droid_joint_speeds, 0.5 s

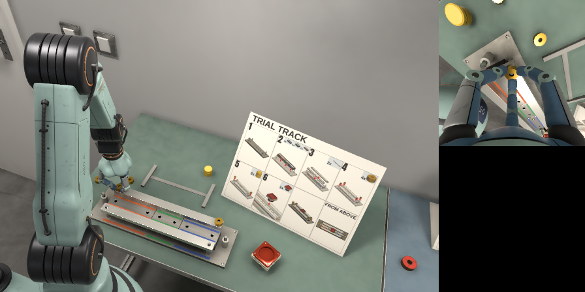R joints -19 19 134 -5 22 82, 324 112 71, 0 0 -100, 52 -86 0, 16, tips 0 -17 146, 13 10 146, -12 8 146. Torso joints 312. Base. Camera -270 -376 1011, 67 20 -71, 34 -94 6

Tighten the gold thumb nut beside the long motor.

[0.01, 0.00, -0.01, 0.01, 0.00, 0.00, 0.87, -0.002, -0.052, 0.028, 0.060, 0.025, 0.038, -0.045, 0.056, 0.042, 0.000, 0.000, 0.000, 0.000]
